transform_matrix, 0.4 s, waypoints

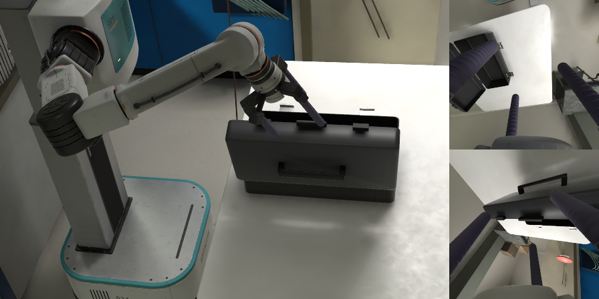R 678 -387 390, 44 15 -88, -78 -43 -46, 116. L 579 124 483, 0 0 -100, 0 100 0, 116. Camera 876 -1613 1506, -21 69 -69, 98 19 -11
right matrix: 0.450 -0.776 0.442 0.678 -0.890 -0.432 0.147 -0.387 0.077 -0.460 -0.885 0.390; gripper: 0.116
left matrix: -1.000 0.000 -0.002 0.579 0.000 1.000 0.001 0.124 0.002 0.001 -1.000 0.483; gripper: 0.116

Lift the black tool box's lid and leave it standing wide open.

right matrix: 0.451 -0.778 0.437 0.671 -0.889 -0.433 0.146 -0.385 0.076 -0.455 -0.887 0.415
left matrix: -1.000 0.000 -0.001 0.580 0.000 1.000 0.001 0.124 0.001 0.001 -1.000 0.482
